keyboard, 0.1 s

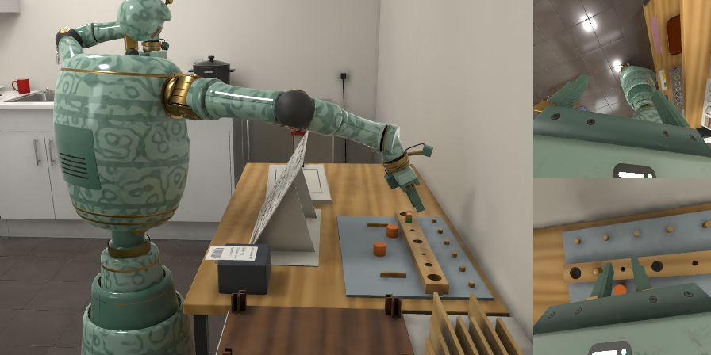R 399 499 1405, 46 89 3, 3 2 -100, 31. L -416 240 2038, 0 100 0, 79 0 -62, 110. Base. Camera 609, 0 28 96, 100 2 0

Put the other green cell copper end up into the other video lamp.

B 13 9 -0.7
